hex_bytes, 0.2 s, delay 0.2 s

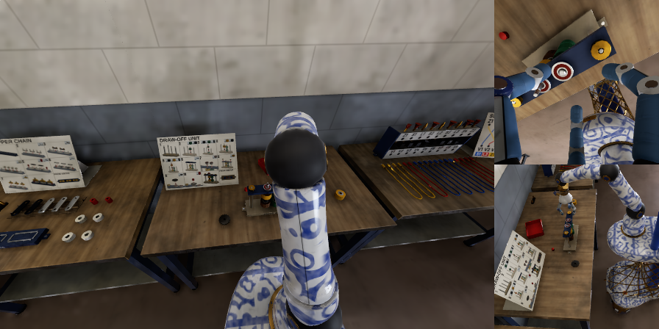R 170 533 488, -1 100 -1, 55 0 -83, 70, tips 0 -43 147, 37 21 147, -37 21 147. Base. Camera 1621, 0 68 73, 100 0 0

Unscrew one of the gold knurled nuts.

8937F88B57FA7EF95B81B800800800800800800800800800800800800
